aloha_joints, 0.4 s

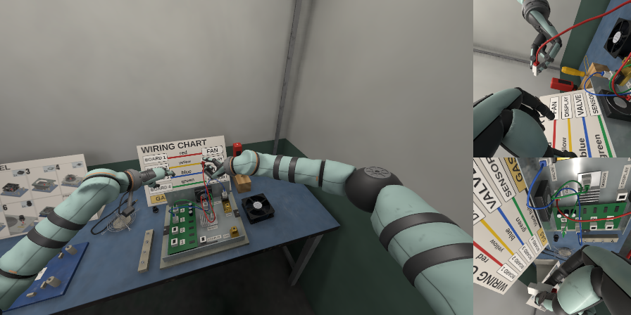R joints 88 28 -84 72 -50 17 -23, 599 145 290, 55 81 18, -27 38 -89, 1, tips 14 28 104, 14 46 105, 6 38 53. L joints 24 54 -8 112 72 -58 -11, 547 281 244, 60 6 -80, -54 77 -35, 33, tips 13 -8 104, 13 -71 105, 5 -37 62. Torso joints 295. Base. Camera 124 5 642, 82 3 -57, 3 -100 0
[0.420, 0.947, -0.138, 1.962, 1.260, -1.007, -0.199, 0.41, 0.013, -0.008, 0.104, 0.013, -0.071, 0.105, 0.005, -0.037, 0.062, 1.540, 0.484, -1.459, 1.249, -0.877, 0.305, -0.409, 0.02, 0.014, 0.028, 0.104, 0.014, 0.046, 0.105, 0.006, 0.038, 0.053, 0.295, 0.000, 0.000, 0.000]

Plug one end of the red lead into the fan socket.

[0.420, 0.947, -0.138, 1.962, 1.260, -1.007, -0.199, 0.41, 0.013, -0.008, 0.104, 0.013, -0.071, 0.105, 0.005, -0.037, 0.062, 1.499, 0.414, -1.500, 1.267, -0.758, 0.165, -0.185, 0.00, 0.017, 0.053, 0.093, 0.019, 0.020, 0.091, 0.006, 0.038, 0.053, 0.295, 0.000, 0.000, 0.000]
